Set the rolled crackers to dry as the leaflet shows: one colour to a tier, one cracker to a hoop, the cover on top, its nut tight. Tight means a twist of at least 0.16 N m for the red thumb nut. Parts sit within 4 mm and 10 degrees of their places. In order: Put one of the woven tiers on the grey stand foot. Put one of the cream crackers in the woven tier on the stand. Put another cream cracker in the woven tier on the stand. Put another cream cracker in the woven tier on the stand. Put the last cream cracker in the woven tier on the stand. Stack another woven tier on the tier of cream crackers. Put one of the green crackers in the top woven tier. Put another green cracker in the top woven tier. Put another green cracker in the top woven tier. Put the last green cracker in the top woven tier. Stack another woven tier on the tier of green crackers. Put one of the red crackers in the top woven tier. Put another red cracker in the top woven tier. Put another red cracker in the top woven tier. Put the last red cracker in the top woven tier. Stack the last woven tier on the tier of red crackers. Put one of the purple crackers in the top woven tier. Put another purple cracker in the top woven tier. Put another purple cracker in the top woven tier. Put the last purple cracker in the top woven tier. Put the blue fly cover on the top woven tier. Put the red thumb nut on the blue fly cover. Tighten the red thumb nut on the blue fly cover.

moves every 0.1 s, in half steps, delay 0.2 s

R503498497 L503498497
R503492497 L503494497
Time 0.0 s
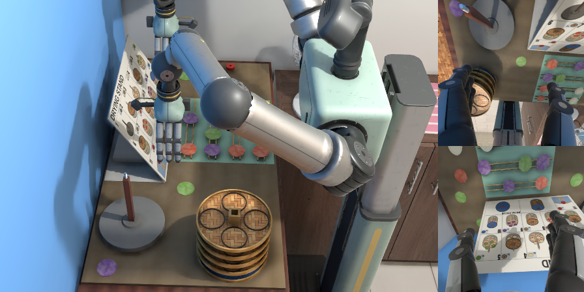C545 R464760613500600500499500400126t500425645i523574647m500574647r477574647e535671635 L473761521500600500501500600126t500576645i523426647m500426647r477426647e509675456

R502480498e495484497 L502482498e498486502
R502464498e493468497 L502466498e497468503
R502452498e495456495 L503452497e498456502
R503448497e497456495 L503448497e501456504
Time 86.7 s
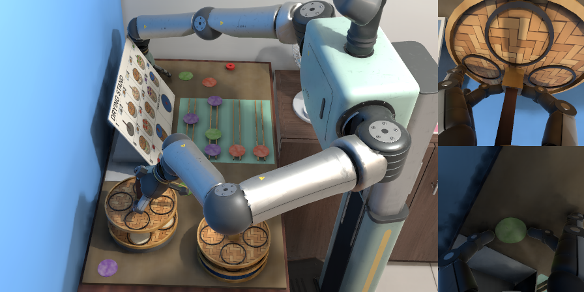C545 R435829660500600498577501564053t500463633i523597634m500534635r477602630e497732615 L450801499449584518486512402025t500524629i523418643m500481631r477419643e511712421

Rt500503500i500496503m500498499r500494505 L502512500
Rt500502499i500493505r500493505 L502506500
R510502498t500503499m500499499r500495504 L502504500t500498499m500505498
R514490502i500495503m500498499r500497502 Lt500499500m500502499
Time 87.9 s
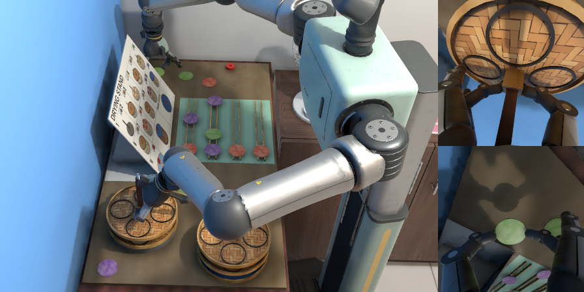C545 R450816666501600499578500562046t500467631i523589640m500530632r477588640e513713641 L451808499448583518486513402028t500526629i523418643m500480631r477419643e512715420

R592448440498506498500i500498501r500497501 L552462487500534498500t500505501i500488492r500488491
R584458416498506498500i500499500r500498501 L572458486500546498500t500501500i500490493r500491493
R571468398498506496500 L588460486502556498500t500499500i500492494r500494495e544462433
R561478388498506496500i500498501 L598466481502562498500r500496497e552466433
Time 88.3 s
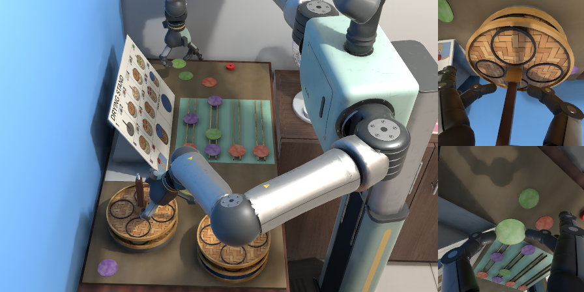C545 R470803660500600498581501559046t500467631i523586642m500530632r477583643e539707656 L458802498452584526471512405050t500536631i523406636m500468631r477404635e516711412

R551482381498504498500 L601470477500566496500
R541486381496506498500 L601476473500566496500
R535490377496506498500 L601474471500566496500
R531492373496506496500 L601476467500566496500
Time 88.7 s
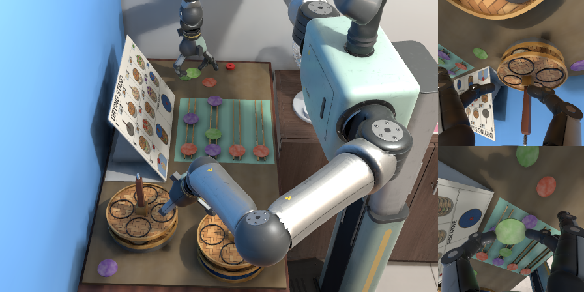C545 R483797637501600498583500556046t500467631i523584642m500530632r477582643e549707659 L479794494469584544433513427050t500535631i523398629m500467632r477397629e527704398

R527494375498506496500 L601480465500566496500e541472467
R521496375498506498500 L597484463500562498500
R515498376 L589492460498560498500
R509500378498504498500e407486456 L569506462498552496500e510494496
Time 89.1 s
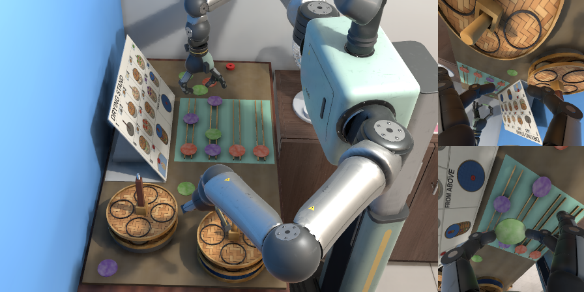C545 R489795611502600497586500551046t500467631i523583643m500530632r477582643e542707657 L501789488495585553407515467050t500535631i523398629m500467632r477398629e538699388

R505502376498506498500e398482445 L543524471498540496500e492498504
R499502378498506500500e396480433 L521536479498526498500
R495504376498506500500e394474419 L510538490500514500500
R487504376498506500500e397476407 L506530496
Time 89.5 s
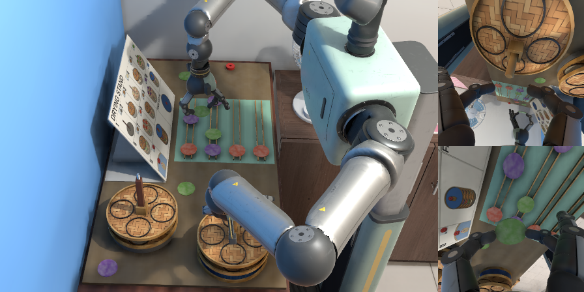C545 R491796584502600496588500548046t500467631i523583643m500530632r477582643e523704648 L516790480515585550401515504050t500535631i523398629m500467632r477398629e542697386

R481506378498506498500e407488398
R473508379498506498500e417500394 L504502498498500500500
R465510385498506500500e431508396
R455514391e443510393
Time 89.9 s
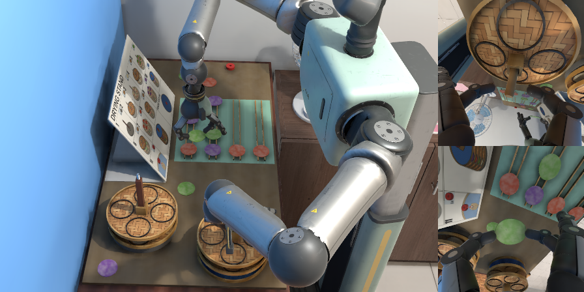C545 R488797557503600495590500544046t500467631i523583643m500530632r477582643e500700628 L517797479519585549402516510050t500535631i523398629m500467632r477398629e540700387

R441514396498504500500e451508393 L502498502
R431514402
R423518408498502502500
R422526422
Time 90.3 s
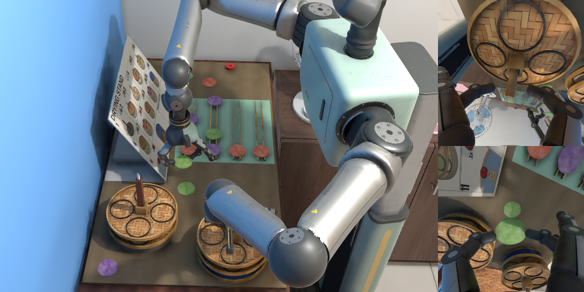C545 R477800533503600495591499541046t500467631i523583643m500530632r477582643e487702604 L517797479519585548402516510050t500535631i523398629m500467632r477398629e539699387

R424524438
R441528460
R459528477
R478520491
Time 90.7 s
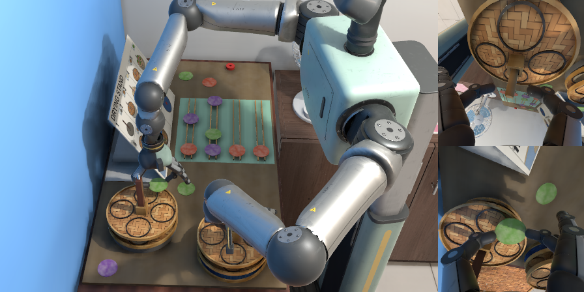C545 R461805515503600494592499540046t500467631i523583643m500530632r477582643e482705583 L517797479519585549402516510050t500535631i523398629m500467632r477398629e539699387

R492510500
hold
hold
R502498502
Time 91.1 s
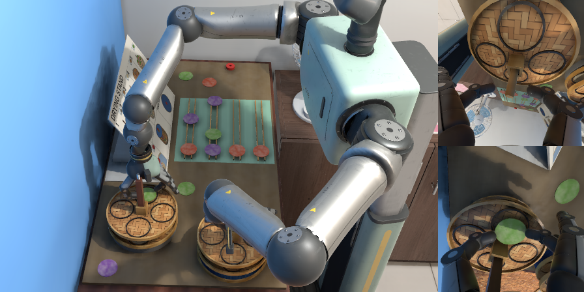C545 R454810512503600494592500540046t500467631i523583643m500530632r477582643e482708577 L517797479519585548402516510050t500535631i523398629m500467632r477398629e539699387

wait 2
R500498504 L502500504
R498500506 L500500506
R498500506
hold
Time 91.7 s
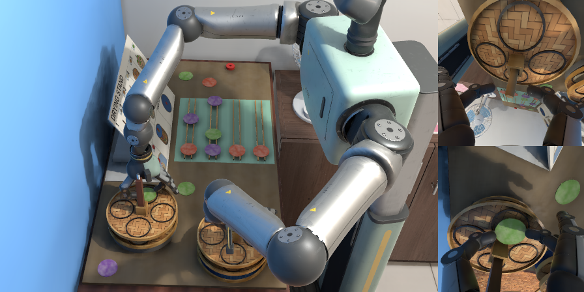C545 R454810512502600494592500540046t500467631i523583643m500530632r477582643e482708577 L517797479519585549402516510050t500535631i523398629m500467632r477398629e539699387

hold
R502502504
R500504506
R500504506
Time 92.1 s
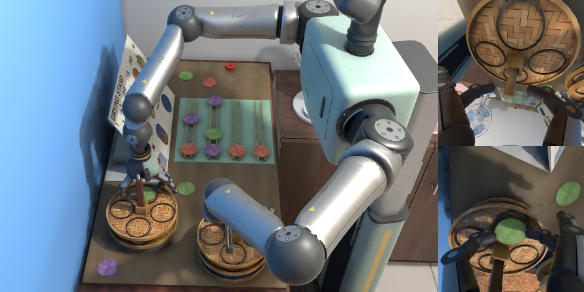C545 R454810512502600494592500540046t500467631i523583643m500530632r477582643e482708577 L517797479519585548402516510050t500535631i523398629m500467632r477398629e539699388

R500502504i500499500m500497499 L502498502
Rt500501500i500499500m500499500
Rt500500501i500501500m500500501
Rt500499501i500501500m500501501
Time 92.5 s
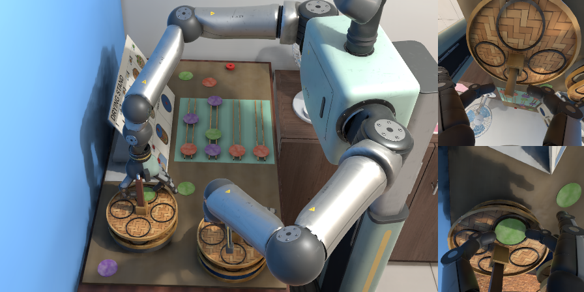C545 R453811513502600494592500540046t500467631i523583643m500530632r477582643e482709578 L517797479519585549402516510050t500535631i523398629m500467632r477398629e539699388

R502496502
R502494502t500496504i500508495m500504504r500508495
R504490502t500497503i500512492m500505504r500513492
R518480508i500515490r500513491
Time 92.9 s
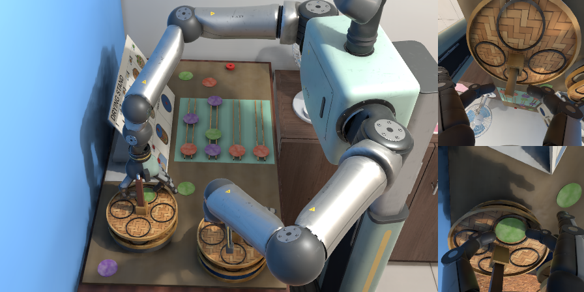C545 R453811513502600494592500540047t500466631i523583643m500531633r477582643e482709578 L517797479519585549402516510050t500535631i523398629m500467632r477398629e539699388

R536470513t500499500i500512491r500511492
R561464518500498500500t500499500m500501500r500509493
R581462522i500503497r500506496
R595462527502496500500t500499500i500503497r500504497
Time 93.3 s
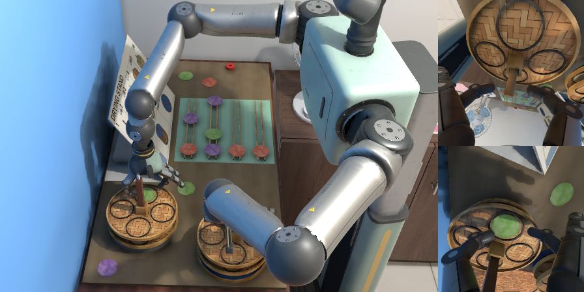C545 R457807514502600494592500540054t500463635i523599633m500535637r477596634e482707581 L517797479519585549402516510050t500535631i523398629m500467632r477398629e539699388

R605462533502494500500e507456542
R607468547502494500500e511454544
R602474559502494500500e515474552
R590486578502494500500e520490567
